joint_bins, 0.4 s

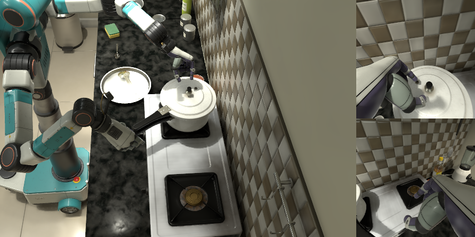R joints -1 66 38 116 62 -86 70, 450 -486 382, 41 39 -82, 65 -76 -4, 26, tips 15 16 122, 15 79 123, 6 36 86, -9 32 78, -18 33 70. L joints 98 -1 -86 62 64 -64 91, 658 -189 369, 6 -50 -87, -98 -21 6, 19, tips 15 -21 122, 15 -74 123, 6 -36 86, -9 -31 78, -18 -32 70. Torso joints 479. Camera 469 -1249 1451, 10 61 -78, 99 -10 5

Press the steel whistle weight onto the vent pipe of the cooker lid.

128 128 128 128 128 128 128 72 128 128 128 128 128 128 128 128 128 128 128 128 128 128 128 140 164 139 182 134 104 140 53 128 128 128 128 128 128 128 128 128 128 128 128 128 128 128 128
